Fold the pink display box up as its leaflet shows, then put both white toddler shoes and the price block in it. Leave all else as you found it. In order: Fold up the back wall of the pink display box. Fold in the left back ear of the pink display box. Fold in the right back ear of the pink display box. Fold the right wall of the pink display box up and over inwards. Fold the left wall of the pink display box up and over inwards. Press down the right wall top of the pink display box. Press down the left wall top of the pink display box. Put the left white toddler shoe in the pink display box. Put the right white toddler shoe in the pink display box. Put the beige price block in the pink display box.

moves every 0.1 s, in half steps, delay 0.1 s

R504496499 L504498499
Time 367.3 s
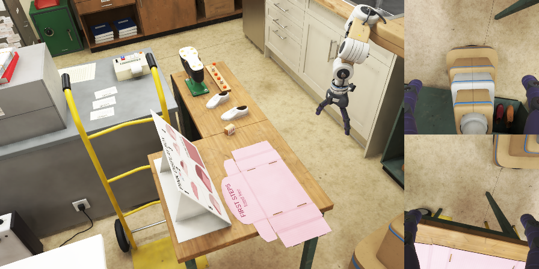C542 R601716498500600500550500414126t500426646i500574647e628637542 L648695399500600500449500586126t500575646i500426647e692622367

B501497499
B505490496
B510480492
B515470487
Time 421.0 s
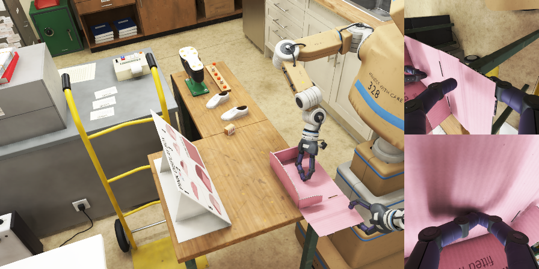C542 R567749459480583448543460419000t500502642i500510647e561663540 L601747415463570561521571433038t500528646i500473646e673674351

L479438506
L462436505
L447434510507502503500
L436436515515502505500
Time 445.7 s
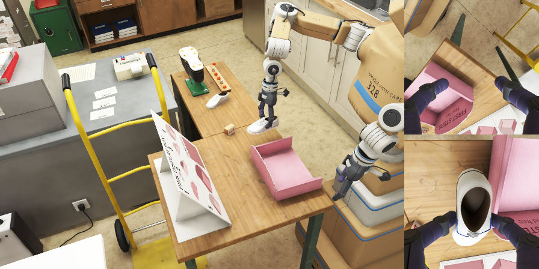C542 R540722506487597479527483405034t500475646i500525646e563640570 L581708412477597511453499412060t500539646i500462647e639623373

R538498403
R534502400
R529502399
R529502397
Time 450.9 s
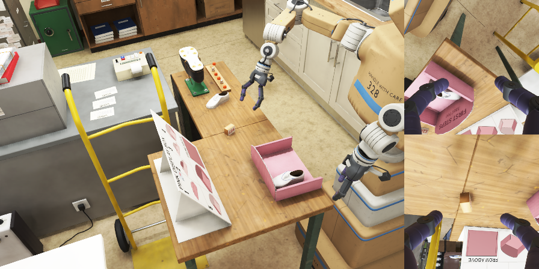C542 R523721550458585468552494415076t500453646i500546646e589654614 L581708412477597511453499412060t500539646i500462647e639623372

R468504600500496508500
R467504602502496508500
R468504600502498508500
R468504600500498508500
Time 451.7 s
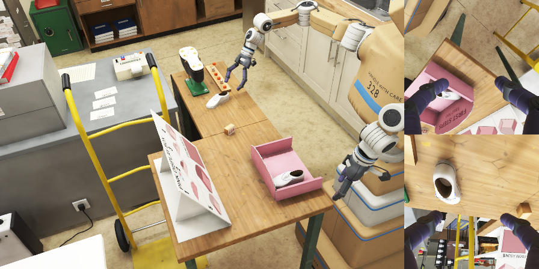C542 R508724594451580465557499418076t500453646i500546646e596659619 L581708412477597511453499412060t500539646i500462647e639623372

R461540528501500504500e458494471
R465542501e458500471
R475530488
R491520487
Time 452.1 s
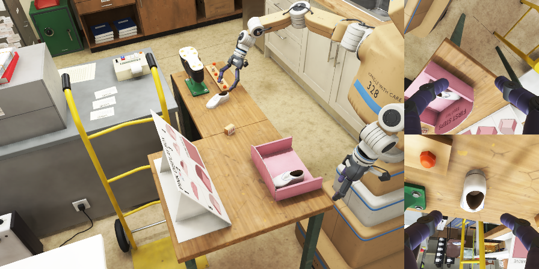C542 R500733599451579464559499419076t500453646i500546646e588659614 L581708412477597511453499412060t500539646i500462647e640623372

hold
R504496497
hold
hold
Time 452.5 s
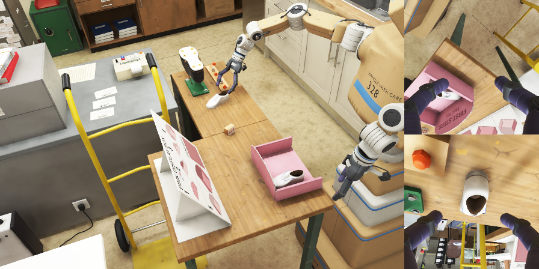C542 R499734598450579464558500419076t500453646i500546646e588659614 L581708412477597511453499412060t500539646i500462647e640623372

hold
R504496497
R503494495
hold
hold
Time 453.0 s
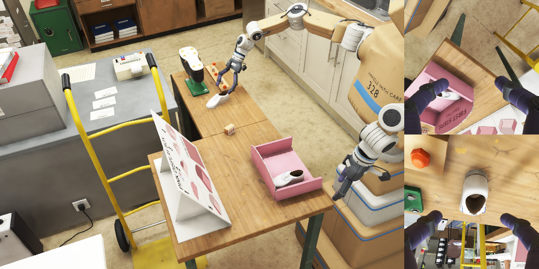C542 R499734598450579464558500419076t500453646i500546646e588659614 L581708412477597511453499412060t500539646i500462647e639623372

hold
R492512489500502500500
R482528481500504500500
R475538478500506500500
R475538478t500507500i500494500
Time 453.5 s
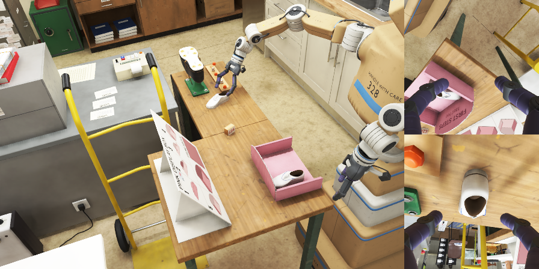C542 R496739596450579465557499418076t500453646i500546646e584661610 L581708412477597511453499412060t500539646i500462647e639623372

R480532481500502502500t500513500i500488500
R487522486t500512500i500488500
R495510493t500512500i500488500
Rt500510500i500488500
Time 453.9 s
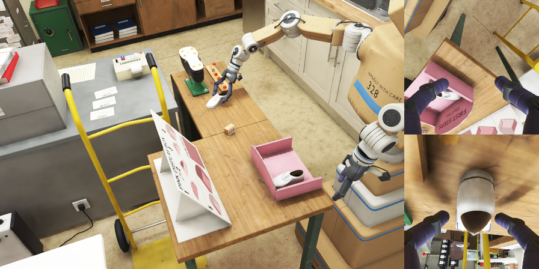C542 R492746593449579466555500417053t500466646i500535646e580665606 L581708412477597511453499412060t500539646i500462647e640623372

Rt500502500i500496500
Rt500505499i500491498
Rt500509497i500486496
R504496497t500512497i500482495
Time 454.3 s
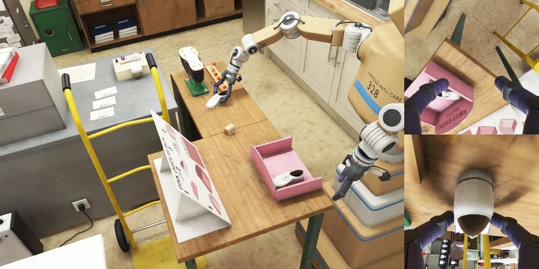C542 R492746593449579466555500417039t500472646i500527646e580665606 L581708412477597511453499412060t500539646i500462647e640623372

Rt500511497
Rt500513497i500482495
hold
hold
R515478505
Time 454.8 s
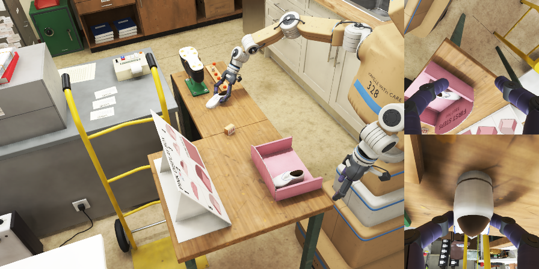C542 R492746592449579466555500417036t500474646i500526646e580665606 L581708412477597511453499412060t500539646i500462647e640623372

R529458511
R542440516500502500500
R550430517
R560424505500502500500
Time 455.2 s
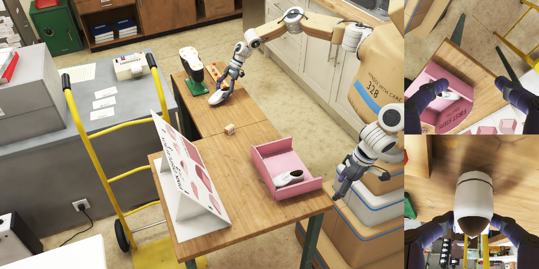C542 R499735596448579467554500416036t500474646i500526646e590660615 L581708412477597511453499412060t500539646i500462647e640623372

R566426483500504500500
R561448447500506498500
R553472414500508498500
R545488396500508498500
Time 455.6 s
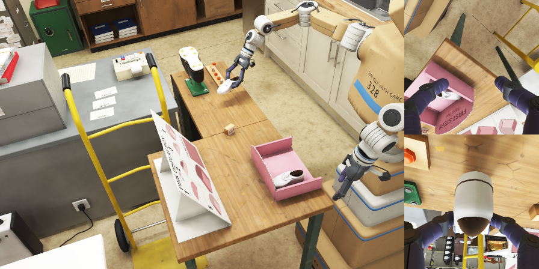C542 R510725589447579469551501414036t500474646i500526646e601660622 L581708412477597511453499412060t500539646i500462647e640623372

R545494394500510498500
R545492394500510500500
R547492393498508500500
R547492393498508500500e447476469
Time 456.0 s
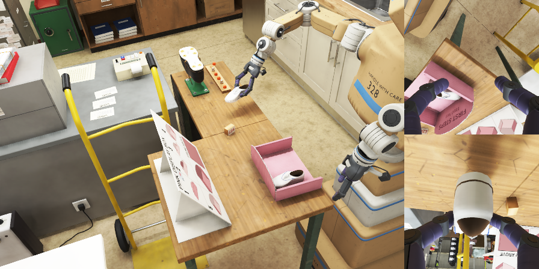C542 R519724566444579473544501410036t500474646i500526646e597659620 L581708412477597511453499412060t500539646i500462647e639623373

R543494396500508498500e432466454
R545492394500508498500e419462438
R545494394500508498500e411458417
R545492396498508500500e408452395
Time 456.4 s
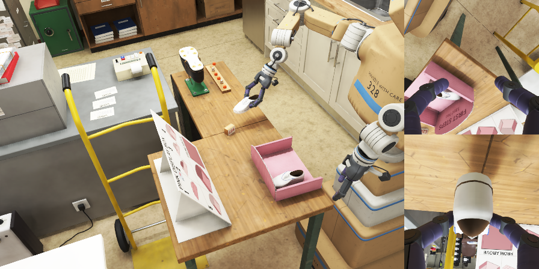C542 R529723541443579477538500407035t500474646i500526646e581651608 L581708412477597511453499412060t500539646i500462647e639623373

R543492398498510500500t500513496i500481494
R545492394500510500500
R544494392500510498500
R544494392500510498500e464450315
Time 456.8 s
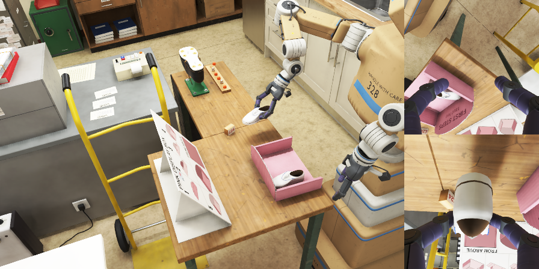C542 R536722522441579480532500405035t500474646i500526646e565641577 L581708412477597511453499412060t500539646i500462647e639623373

R543498394500508498500e492448322
R536500393500504500500e516456332
R534506394500502500500e525478355
R530510394e525504379
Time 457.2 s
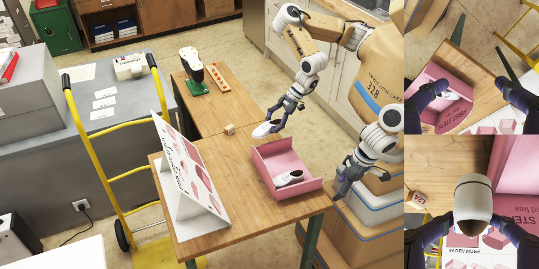C542 R543723499441579483528500404035t500474646i500526646e566632541 L581708412477597511453499412060t500539646i500462647e639623373

R527516397
R522542416
R518566446
R511576471
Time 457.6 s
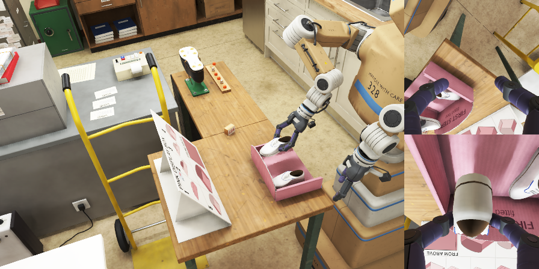C542 R548730480441579484527501404035t500475646i500526646e570640522 L581708412477597511453499412060t500539646i500462647e639623373

R506568489
R504554499
R503536504t500510497i500486496
R503518504t500503499i500495499
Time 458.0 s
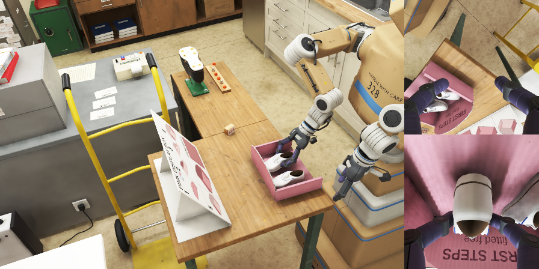C542 R549743476441579483527500404035t500475646i500526646e570650519 L581708412477597511453499412060t500539646i500462647e639623373

Rt500499500i500501500
Rt500497500i500503500
Rt500495500i500505500
Rt500491500i500509500
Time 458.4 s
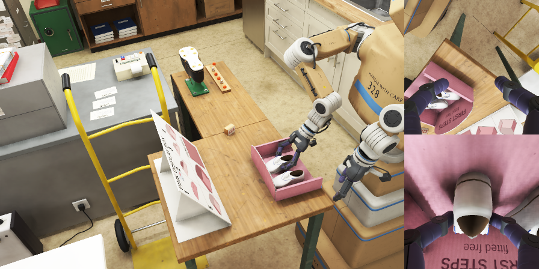C542 R549745477441579483528500404040t500472646i500528646e570651519 L581708412477597512453499412060t500539646i500462647e639623372

Ri500507500
Rt500496500
hold
hold
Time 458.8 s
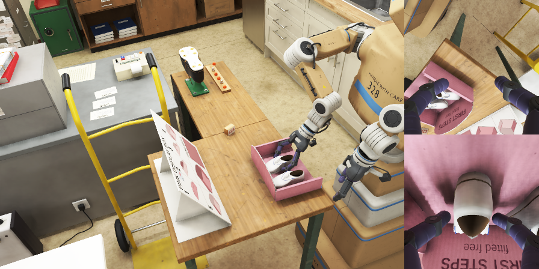C542 R549745477441579483528500404055t500464646i500536646e570651519 L581708412477597512453499412060t500539646i500462647e639623373

hold
hold
R501498504
R501498506
R501498506
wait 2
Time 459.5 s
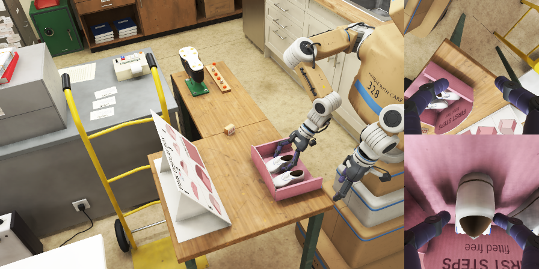C542 R549745477441579483528500404055t500464646i500536646e569651519 L581708412477597511453499412060t500539646i500462647e639623373

R500472502
R501442504
R501420506
R496410509502500498500t500504500i500496500e511418524
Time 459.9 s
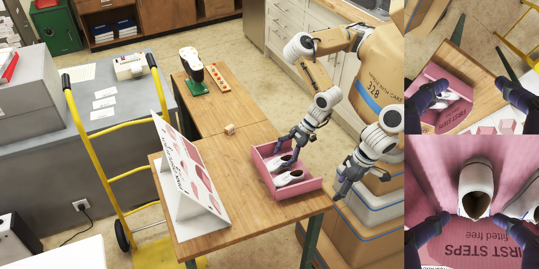C542 R549735477441579483528500404055t500464646i500536646e569644522 L581708412477597512453499412060t500539646i500462647e639623372

R476422533505492493500i500495500e496418566
R457444561509484484500i500496500e475446615
R440466581512478479500t500504499i500494499e467474645
R436482588512476477500t500501500i500499500e476494639
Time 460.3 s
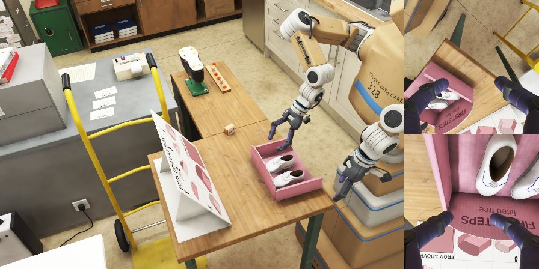C542 R541723488451585482537503407046t500469645i500531646e566631542 L581708412477597512453499412060t500539646i500462647e639623373

R434486588512476477500t500499501i500501501e489500622
R434488588512476477500i500502501
R435490586512476477500
R434492588512478479500
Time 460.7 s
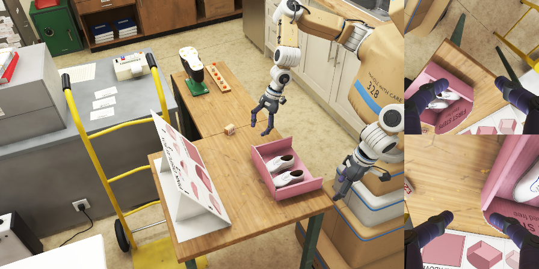C542 R527721507469593483553502415047t500468646i500531647e565631565 L581708412477597511453499412060t500539646i500462647e640623372

R434498588511480484500e495528536
R436504588510484486500e490536522
R436508588508486488500e487540509
R437512584508488490500e488534490
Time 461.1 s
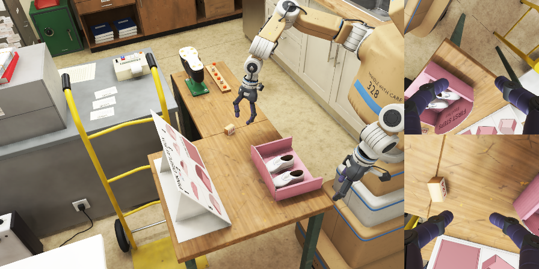C542 R513722525482597486564500423047t500468646i500531647e564638571 L581708412477597511453499412060t500539646i500462647e640623372

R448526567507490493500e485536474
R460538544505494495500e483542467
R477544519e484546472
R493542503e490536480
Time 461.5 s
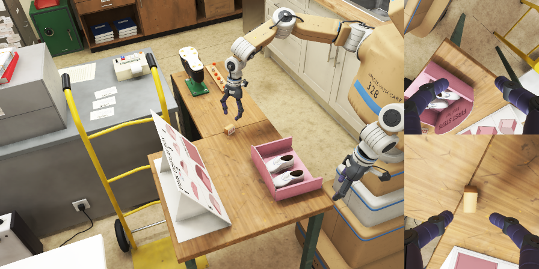C542 R504730536488599488567499426047t500468646i500531647e561646567 L581708412477597511453499412060t500539646i500462647e640623372

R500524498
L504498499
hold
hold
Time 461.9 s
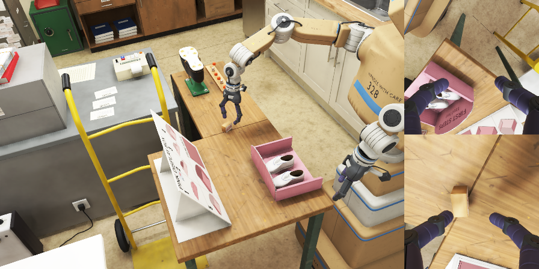C542 R503734536487598488567500426047t500468646i500531647e561648566 L581708412477597511453499412060t500539646i500462647e640623372

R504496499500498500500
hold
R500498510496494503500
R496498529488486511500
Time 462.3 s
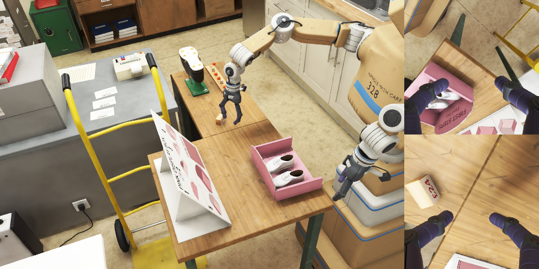C542 R503734536487598487569500428047t500468646i500531647e561648567 L581708412477597511453499412060t500539646i500462647e640623372

R490496545482480514500
R489496551481478516500
R489498549479476516500
R487498549479476516500
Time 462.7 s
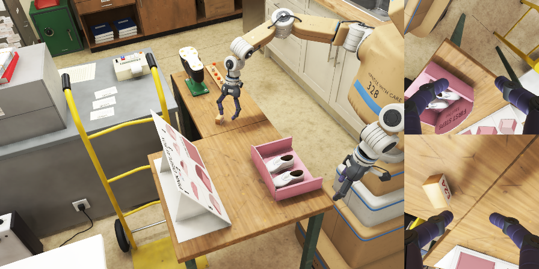C542 R500734546480594471580499440047t500468646i500531647e565650583 L581708412477597511453499412060t500539646i500462647e640623372

R489498547481478516500
R490498545482480514500
R494496532486484511500
R497496515
